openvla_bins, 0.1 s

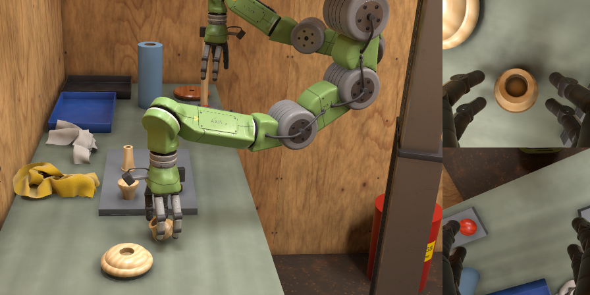R -19 -244 1959, -4 92 38, -24 36 -90, 126, tips 18 -74 147, 18 74 147, -18 74 147, -18 -74 147. L -134 173 1403, -5 93 37, -33 -36 87, 75, tips 19 46 147, 18 -45 147, -18 -46 146, -18 46 147. Base. Camera 735, 4 -92 -38

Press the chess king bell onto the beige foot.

128 128 128 128 128 128 255 128 128 128 128 128 128 128 128 128 128 128 128 128 129 128 132 132 118 152 128 128 128 128 128 128 128 128 128 128 128 128 128 128 128
